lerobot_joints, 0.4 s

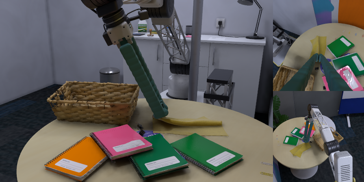R joints -93 53 37 20 108 76, -122 972 815, -30 -33 -89, -37 91 -21, 0. Torso joints 136. Camera -399 1765 1146, 39 -87 -31, -91 -41 0
{"j1.pos": -93.0, "j2.pos": 53.3, "j3.pos": 37.4, "j4.pos": 19.5, "j5.pos": 107.7, "j6.pos": 76.4, "grip.pos": 0, "t1.pos": 135.9}

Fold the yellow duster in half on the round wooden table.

{"j1.pos": -96.8, "j2.pos": 54.1, "j3.pos": 36.4, "j4.pos": 9.5, "j5.pos": 105.7, "j6.pos": 83.8, "grip.pos": 0, "t1.pos": 135.9}
